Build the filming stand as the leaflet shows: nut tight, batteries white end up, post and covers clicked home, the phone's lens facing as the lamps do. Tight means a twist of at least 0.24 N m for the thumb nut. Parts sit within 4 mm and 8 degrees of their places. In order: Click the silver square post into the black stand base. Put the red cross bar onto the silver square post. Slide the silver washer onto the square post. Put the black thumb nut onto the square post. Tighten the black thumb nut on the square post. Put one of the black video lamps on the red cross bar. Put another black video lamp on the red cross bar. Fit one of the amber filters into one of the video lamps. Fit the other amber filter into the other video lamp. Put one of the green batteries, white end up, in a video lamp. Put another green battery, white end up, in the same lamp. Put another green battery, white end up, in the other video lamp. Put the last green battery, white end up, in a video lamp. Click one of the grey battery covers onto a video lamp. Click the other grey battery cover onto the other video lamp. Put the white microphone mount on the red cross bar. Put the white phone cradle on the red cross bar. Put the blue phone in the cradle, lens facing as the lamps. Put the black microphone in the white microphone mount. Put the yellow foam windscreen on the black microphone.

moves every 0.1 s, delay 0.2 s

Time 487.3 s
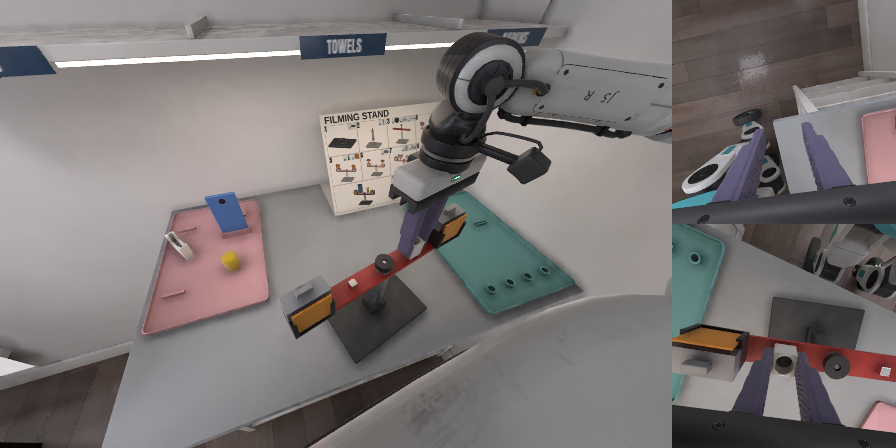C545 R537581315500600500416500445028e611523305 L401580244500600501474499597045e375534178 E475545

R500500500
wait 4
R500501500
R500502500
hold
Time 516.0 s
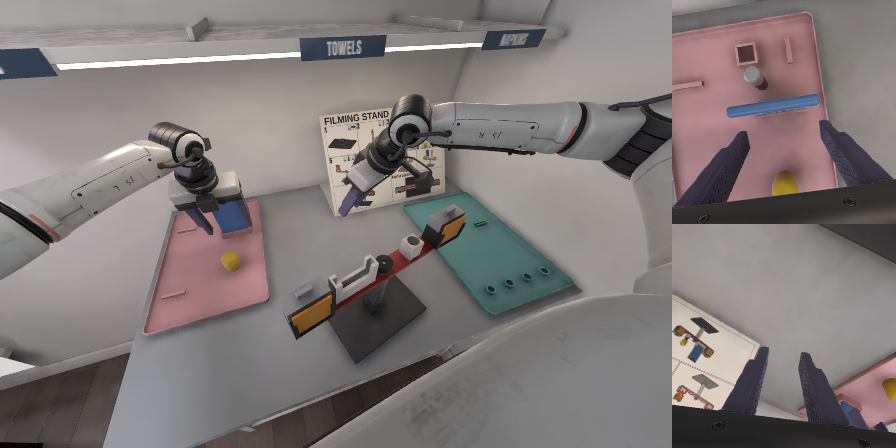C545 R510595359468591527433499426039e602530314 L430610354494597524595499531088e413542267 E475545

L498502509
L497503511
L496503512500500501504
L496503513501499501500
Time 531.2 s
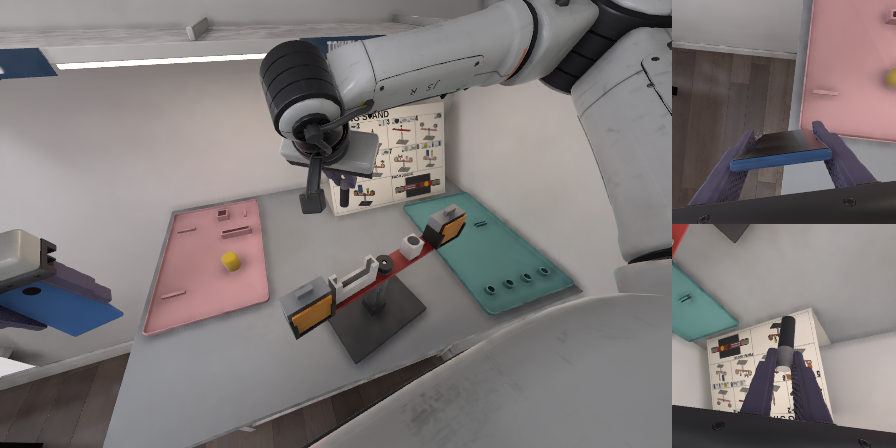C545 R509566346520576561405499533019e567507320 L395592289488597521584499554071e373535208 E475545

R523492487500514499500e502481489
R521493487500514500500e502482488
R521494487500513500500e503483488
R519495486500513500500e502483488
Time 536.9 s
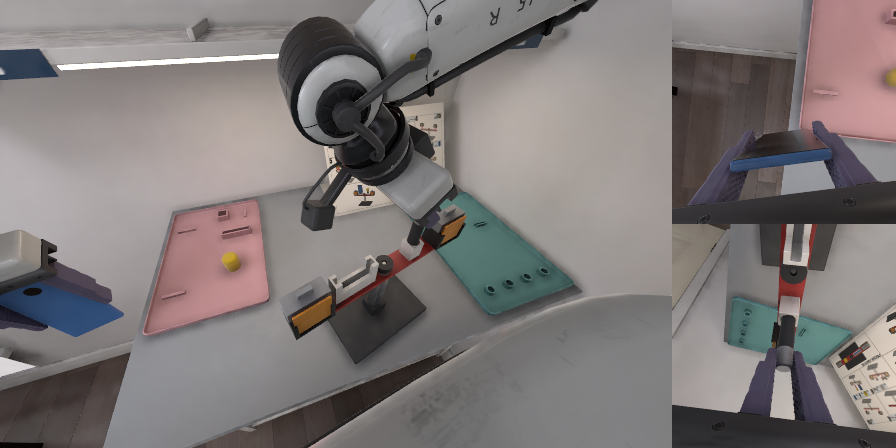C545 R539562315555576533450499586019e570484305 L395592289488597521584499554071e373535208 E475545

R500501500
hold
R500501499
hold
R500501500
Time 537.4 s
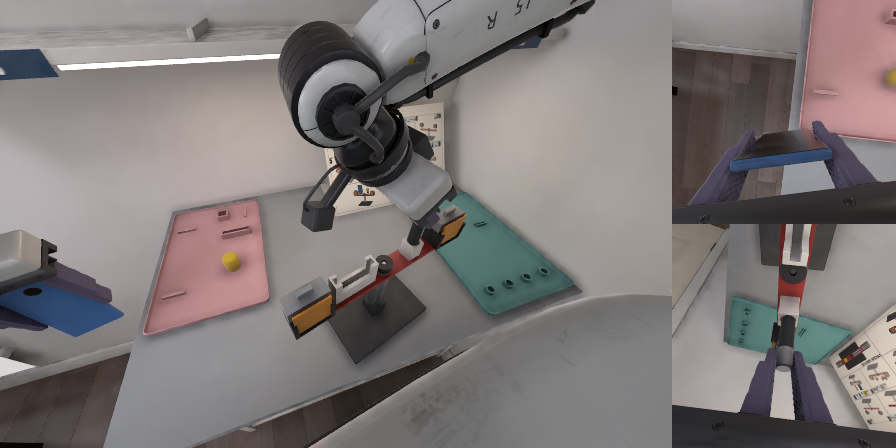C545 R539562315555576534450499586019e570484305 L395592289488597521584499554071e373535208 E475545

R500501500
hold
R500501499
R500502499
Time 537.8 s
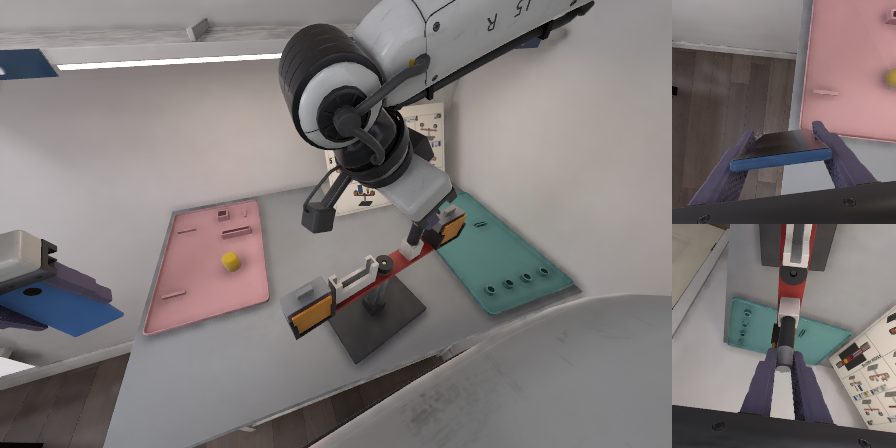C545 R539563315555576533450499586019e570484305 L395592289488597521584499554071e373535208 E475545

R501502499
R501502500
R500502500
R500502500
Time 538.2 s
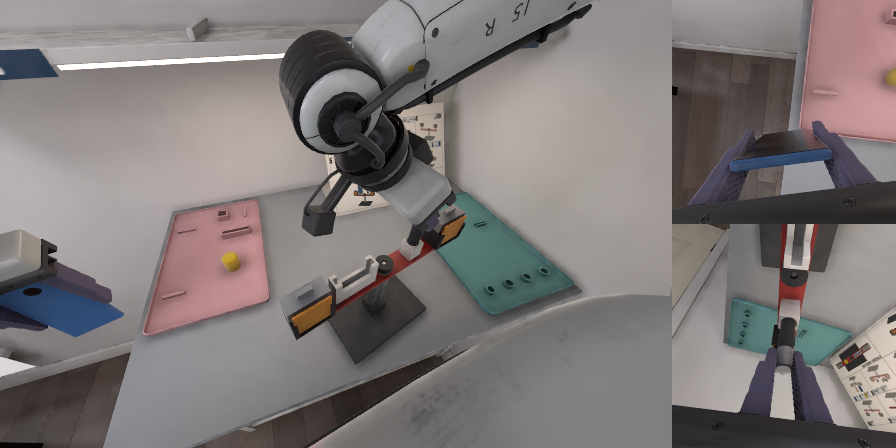C545 R539563314555576534450499586019e570485305 L395592289488597521584499554071e373535208 E475545

R500502500
R500502500
R500502500
R500502500
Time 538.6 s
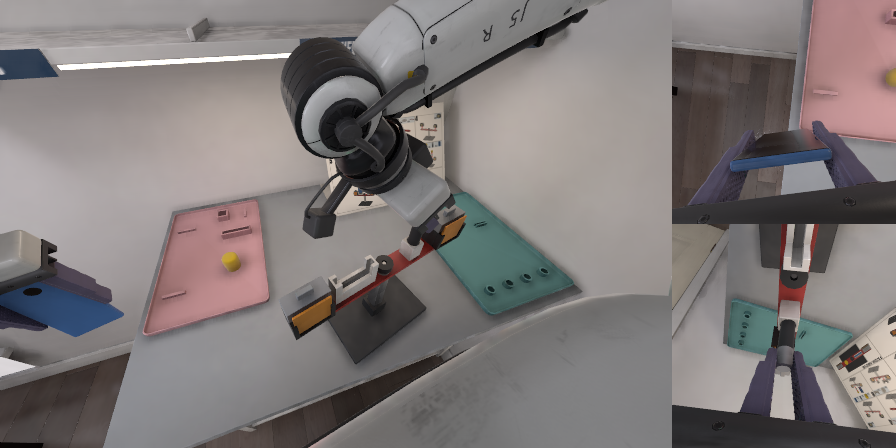C545 R539564315555576533450499586019e569485306 L395592289488597521584499554071e373535208 E475545

R500502500
R500502500
R500502500
R500502500
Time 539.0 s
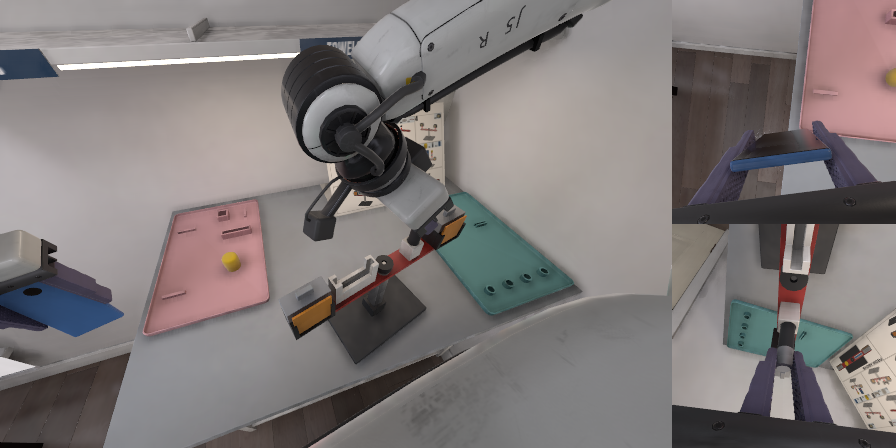C545 R539565315555576533450499586019e569485306 L395592289488597521584499554071e373535208 E475545

R500502500
hold
R500502500
R500503500
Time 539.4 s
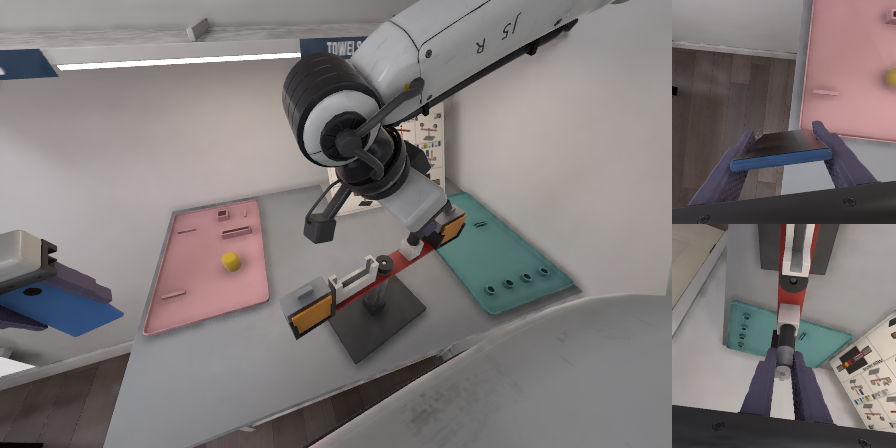C545 R539566315555576533450499586019e569486307 L395592289488597521584499554071e373535208 E475545

R500500500
hold
hold
hold
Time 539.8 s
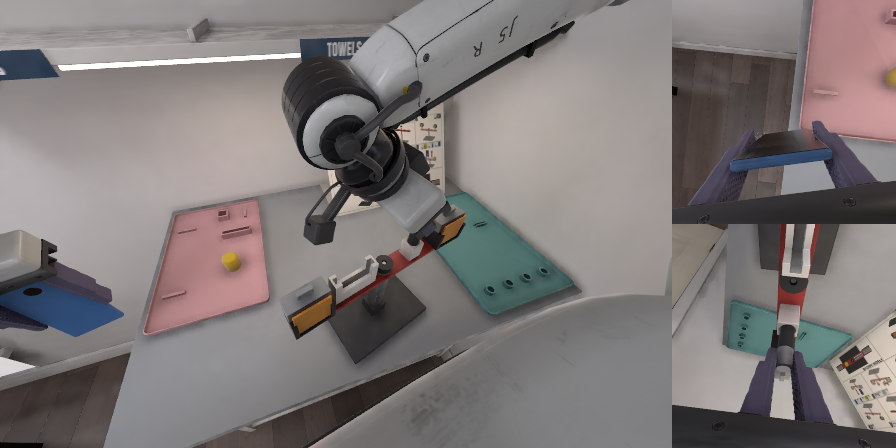C545 R539566315555576534450499586019e569486307 L395592289488597521584499554071e373535208 E475545

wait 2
R500500499
R500501499
hold
R500502500
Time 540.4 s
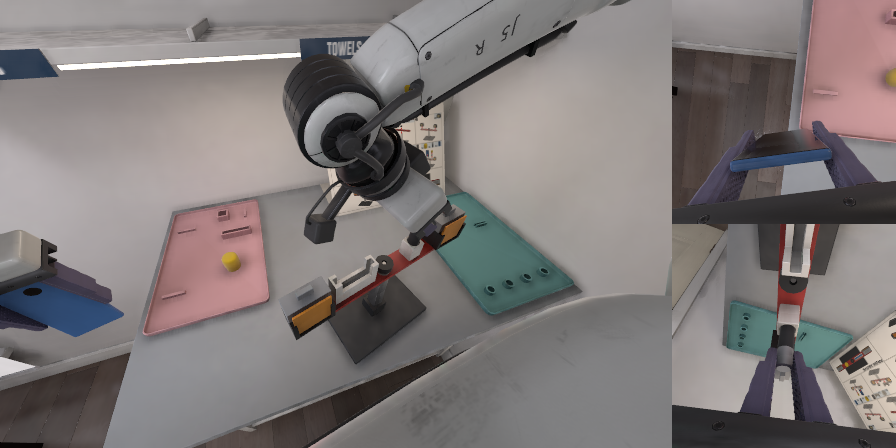C545 R539566315555576534450498586019e569486307 L395592289488597521584499554071e373535208 E475545

R500503500
hold
R500504500
R500500500
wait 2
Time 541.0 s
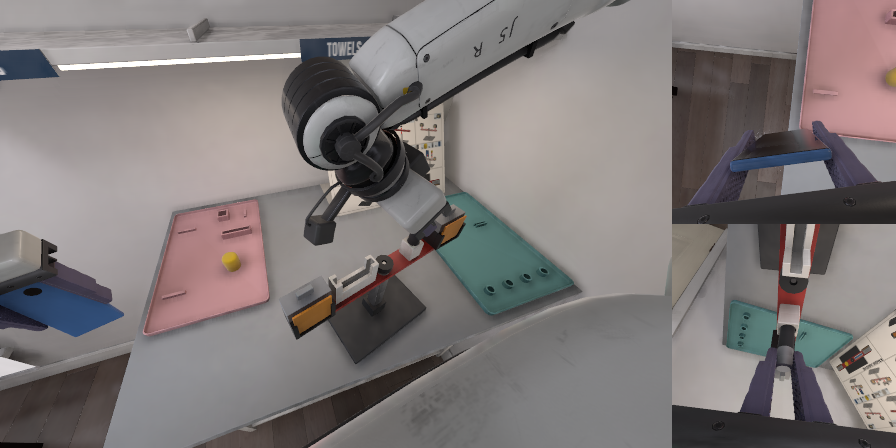C545 R539566315556576534450498586019e568486307 L395592289488597521584499554071e373535208 E475545

hold
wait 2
R500500500500500500515
R500500500500500500514
hold
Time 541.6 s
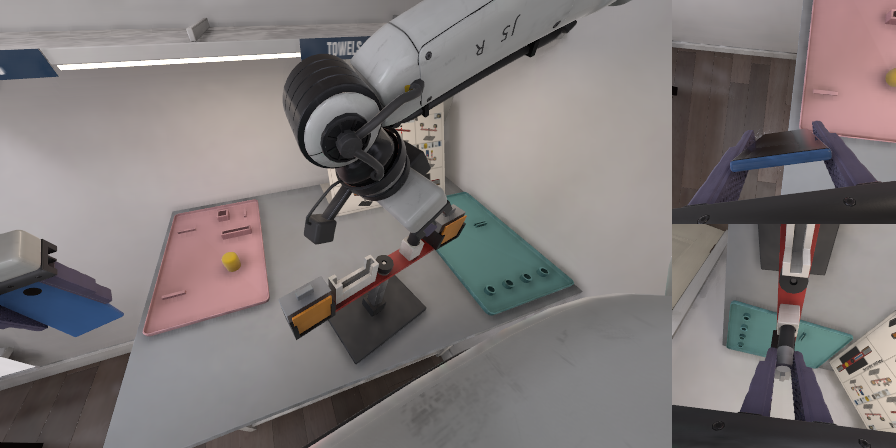C545 R539566315555576533450499586019e569486307 L395592289488597521584499554071e373535208 E475545

hold
hold
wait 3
R495493496
R490486493e491487490
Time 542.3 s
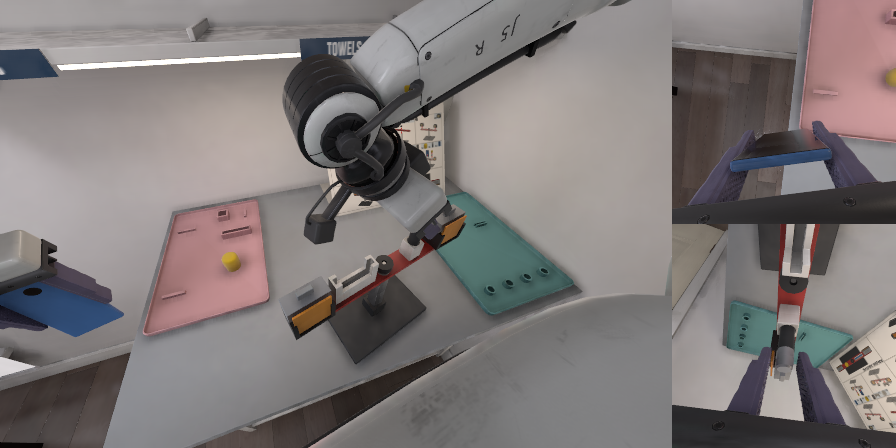C545 R539566315555576533450499586033e569486307 L395592289488597521584499554071e373535208 E475545

R487482493e489482484
R487482495
R485486501499498501500
R483490507498496502500e494497497
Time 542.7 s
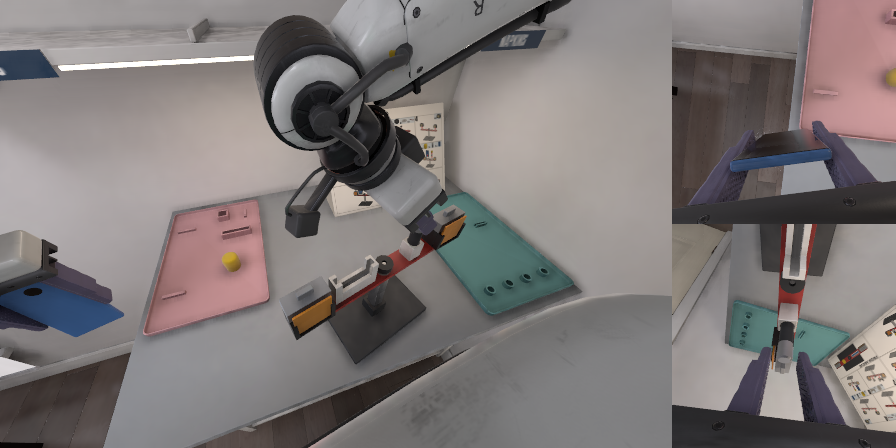C545 R535560312555576534450498586033e566481303 L395592289488597521584499554071e373535208 E475545

R481495510497494502500
R478500512497491503500
R477504516497489505500
R478506518496488505500
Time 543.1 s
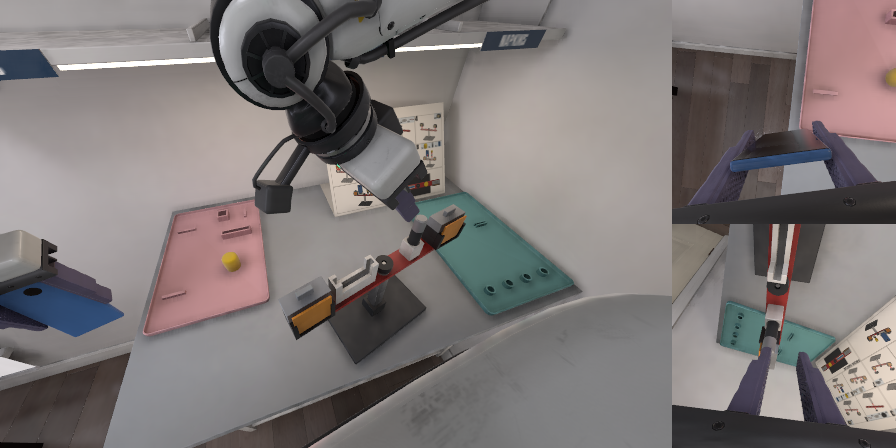C545 R527557315551579535444500583033e563480302 L395592289487597521584499554071e373535208 E475545

R477507518496488505500
R476508518496488505500
R476509515496487504500
R477509511496486504500e497506506
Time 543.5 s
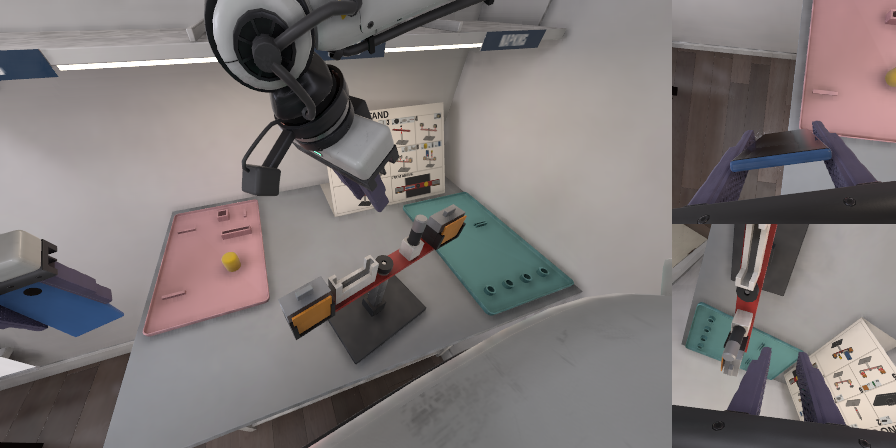C545 R516559323538584537430500571033e562484305 L395592289487597521584499554071e373535208 E475545

R477509508496486503500
R477510507496486502507
R477512507496486502500
R477513506496485502500
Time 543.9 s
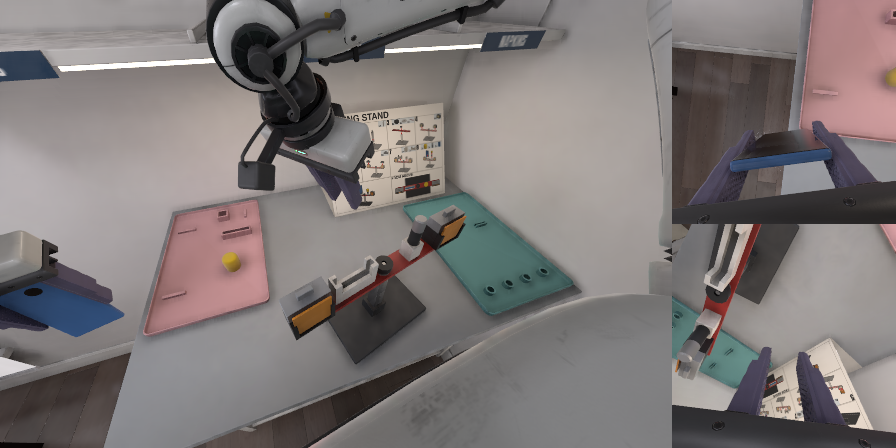C545 R506564328526589538416501555033e561487309 L395592289487597521584499554071e373535208 E475545

R477513504496485502500
R476513503496485502510
R476514502496485502500
R476516502496485502508
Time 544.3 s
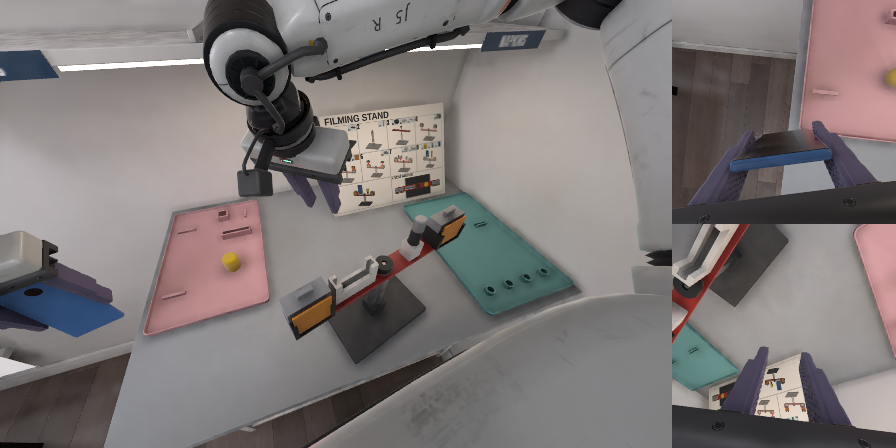C545 R496569330516592537406502535046e558492312 L395592289488597521584499554071e373535208 E475545

R477518502496485502500
R476518503496485501500
R475516502496485502500
R474516501496486502500e489511504
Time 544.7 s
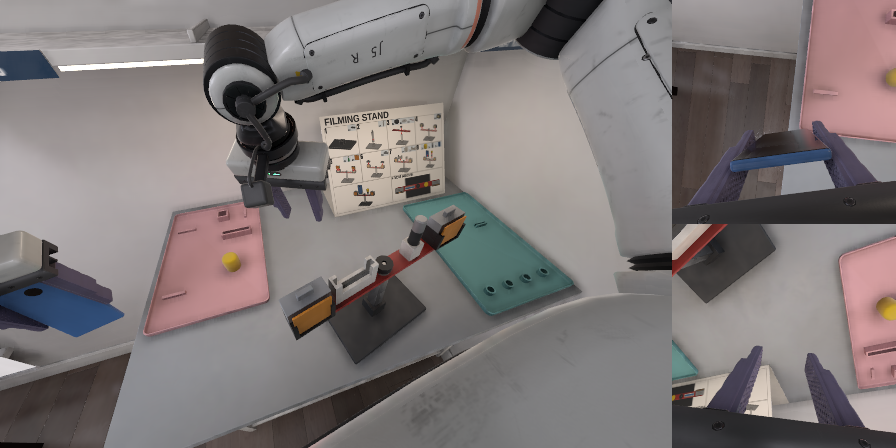C545 R485577332506594534401502512054e554498316 L395592289487597521584499554071e373535208 E475545

R474517501496486501500
R473517501497486501500
R473516500497487501500
R473516500497488500500
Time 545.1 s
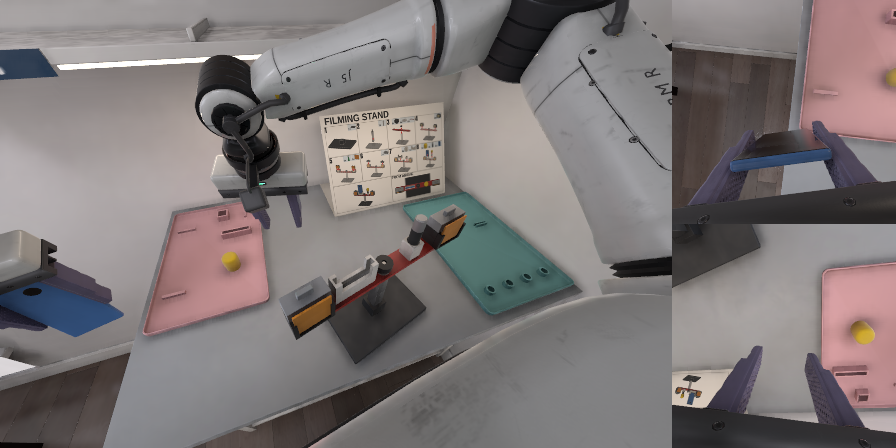C545 R474584332498596528400500490054e548503318 L395592289487597521584499554071e373535208 E475545

R472517500498488499500
R471518500498488500500
R472517500498489500500
R473516501498489500500
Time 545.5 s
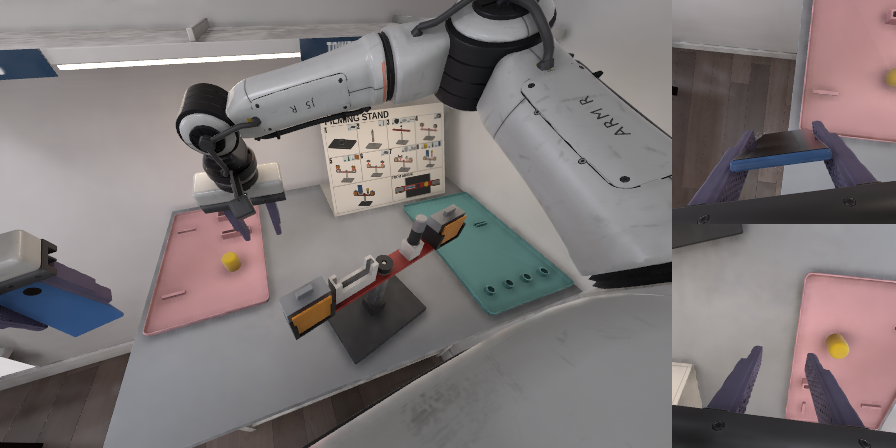C545 R461592332494597523404501471054e539510319 L395592289487597521584499554071e373535208 E475545

R475515501498489500500
R477515501498490500500
R479515500498492500500
R481514500499494500500
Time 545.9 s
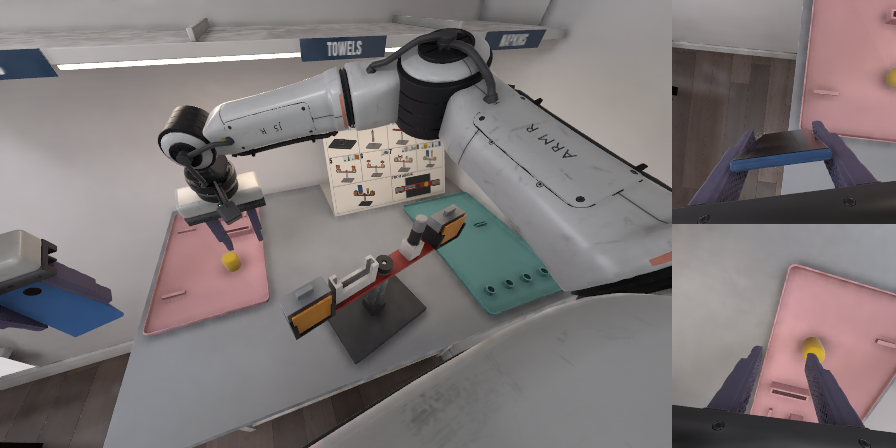C545 R449599333491598518410500456054e530518318 L395592289487597521584499554071e373535208 E475545

R481513500499496500500
R481513499500497500500
R483514499500497500500
R486513500
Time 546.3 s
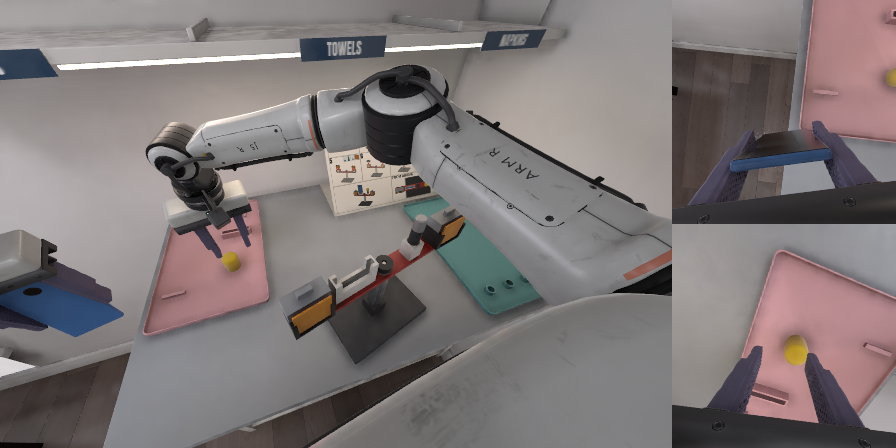C545 R441605333491599514414499448054e521525316 L395592289487597521584499554071e373535208 E475545

R492508500500499500500
hold
hold
R501500500500500501500
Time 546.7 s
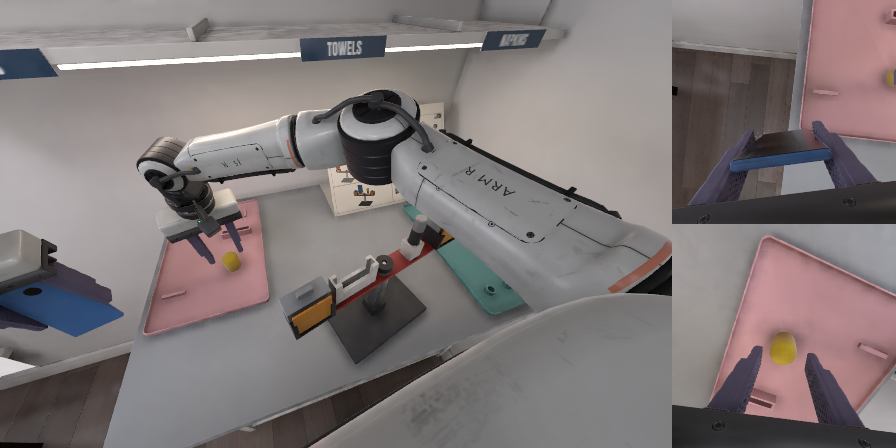C545 R436609333491599514416500446054e515529313 L395592289488597521584499554071e373535208 E475545

R500500500
hold
hold
hold
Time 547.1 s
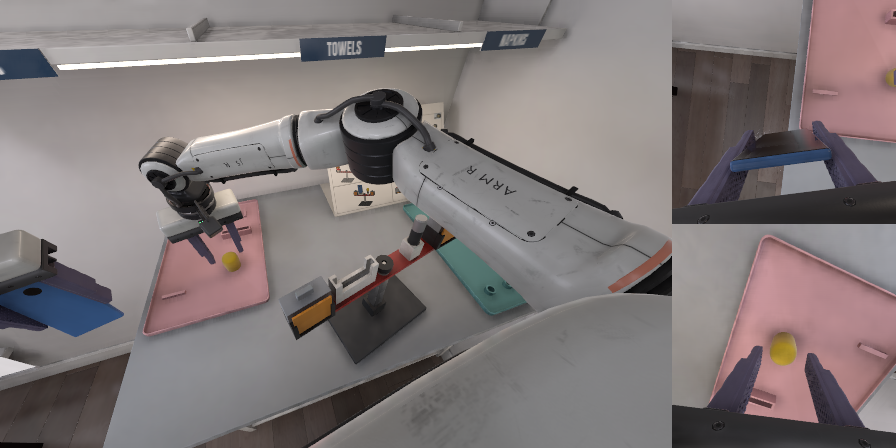C545 R436609333490599514416499446054e515529313 L395592289488597521584499554071e373535208 E475545

R500504501500500500496
R499509502
R498513503
R498514503501500500506
R499515502
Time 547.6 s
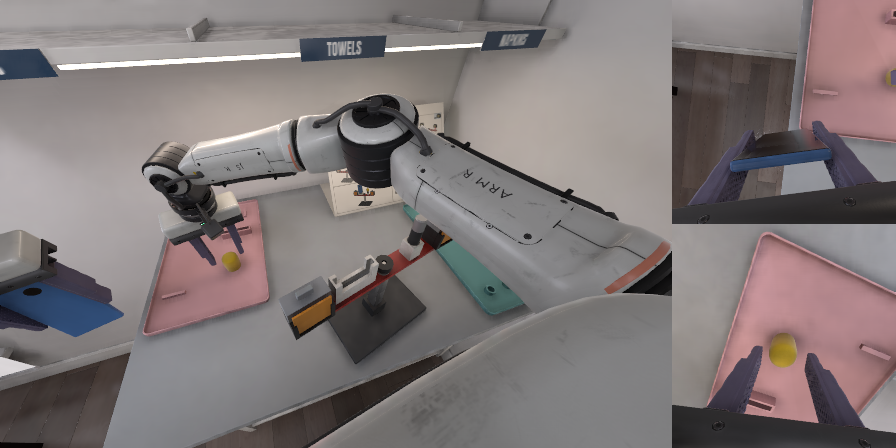C545 R435613333490599514416499446050e514532312 L395592289488597521584499554071e373535208 E475545

R499515502500500500500
R500514503
R500512503
R500506502
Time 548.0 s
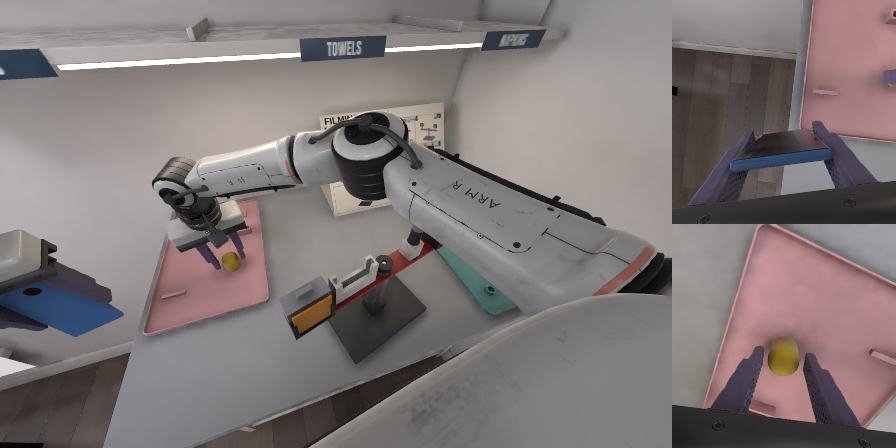C545 R435619334490599514416499446050e513535312 L395592289488597521584499554071e373535208 E475545

R500502501
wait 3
R500500500500500500496
hold
hold
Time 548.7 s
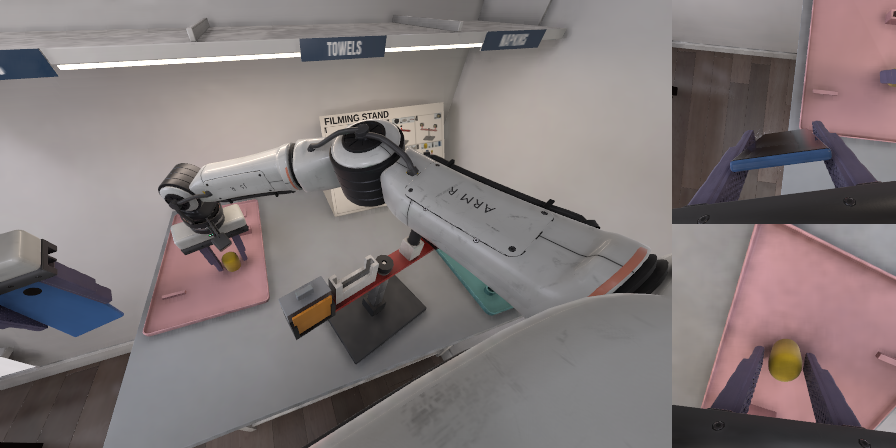C545 R435621335490599514416499446050e513537312 L395592289488597521584499554071e373535208 E475545

R500500499500500500496
hold
R500500500500500500496
hold
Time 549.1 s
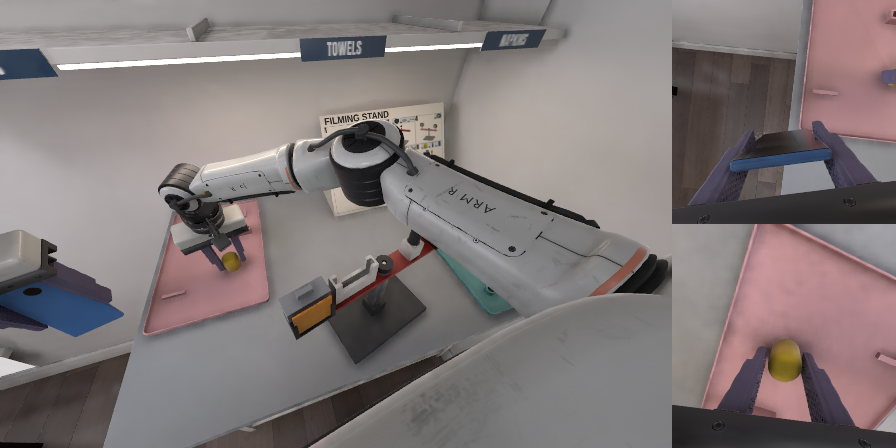C545 R435621335490599514416499446043e513537312 L395592289488597521584499554071e373535208 E475545

R500500500500500500496
hold
R500500500500500500496
hold
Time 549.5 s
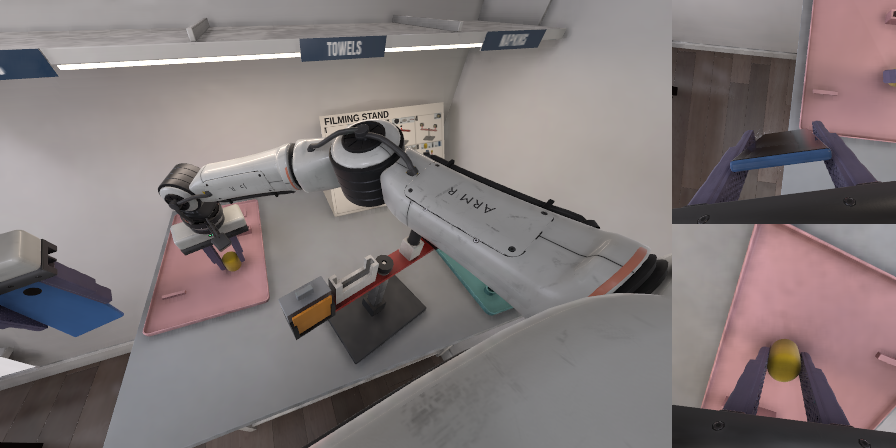C545 R435621335490599514416500446037e513537312 L395592289488597521584499554071e373535208 E475545

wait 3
R501492499
R502483499
R504480499
R505482498
R507483497
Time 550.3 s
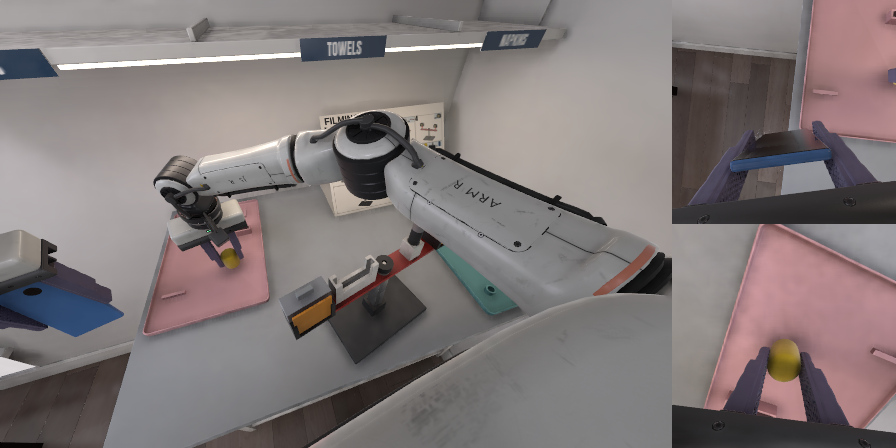C545 R435617335490598514416499446037e513535312 L395592289488597521584499554071e373535208 E475545

R511482497
R516483496e516481507
R520484497
R522485498
